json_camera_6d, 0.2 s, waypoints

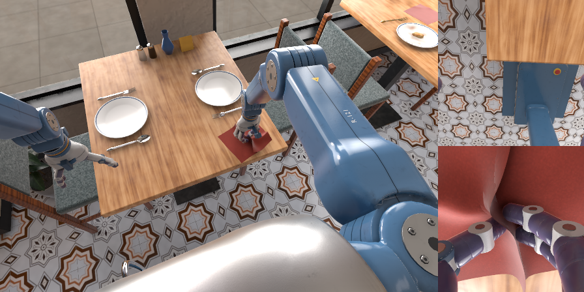R 111 -34 969, -1 51 86, -90 38 -23, 0, tips 0 -12 144, 12 1 145, -12 10 144. L -388 78 691, -1 50 86, 93 -32 19, 126, tips 0 75 145, 12 -74 147, -12 -74 147. Camera 1585, 1 -50 -86
{"right": {"position": [0.111, -0.034, 0.969], "rotation": [0.441, 0.775, -0.453, -0.897, 0.376, -0.231], "gripper": 0.000, "thumb": [0.000, -0.012, 0.144], "index": [0.012, 0.001, 0.145], "middle": [-0.012, 0.010, 0.144]}, "left": {"position": [-0.388, 0.078, 0.691], "rotation": [-0.374, -0.802, 0.466, 0.927, -0.320, 0.194], "gripper": 0.126, "thumb": [0.000, 0.075, 0.145], "index": [0.012, -0.074, 0.147], "middle": [-0.012, -0.074, 0.147]}}

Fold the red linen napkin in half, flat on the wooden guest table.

{"right": {"position": [0.111, -0.039, 0.960], "rotation": [0.433, 0.778, -0.455, -0.901, 0.368, -0.228], "gripper": 0.000, "thumb": [0.000, -0.007, 0.141], "index": [0.012, -0.007, 0.142], "middle": [-0.012, 0.010, 0.144]}, "left": {"position": [-0.388, 0.078, 0.693], "rotation": [-0.374, -0.802, 0.465, 0.927, -0.320, 0.194], "gripper": 0.126, "thumb": [0.000, 0.075, 0.145], "index": [0.012, -0.074, 0.147], "middle": [-0.012, -0.074, 0.147]}}
